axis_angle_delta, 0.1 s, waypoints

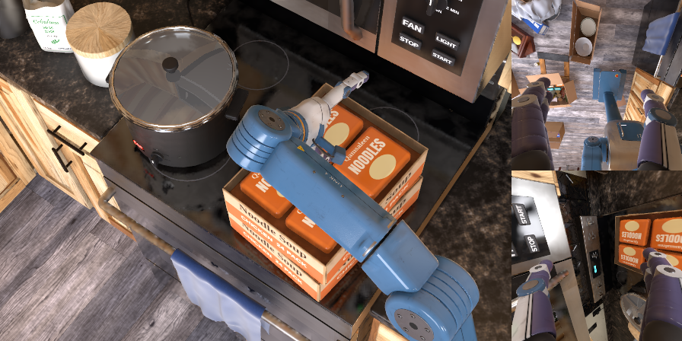R 500 -493 1438, -10 -76 -65, 7 64 -76, 126, tips 0 -75 146, 12 74 147, -12 74 147. L 551 225 1383, 0 0 -100, 0 -100 0, 126, tips 0 75 145, 12 -74 147, -12 -74 147. Camera 167 85 2458, 33 -36 -87, -81 -59 -7

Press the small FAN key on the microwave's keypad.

right position: -0.6 -0.5 0.9; rotation: -0.42 0.90 0.12 3.6; thumb: 0.0 0.0 0.0; index: 0.0 0.0 0.0; middle: 0.0 0.0 0.0
left position: 0.0 0.0 0.0; rotation: 0.03 -1.00 0.02 0.1
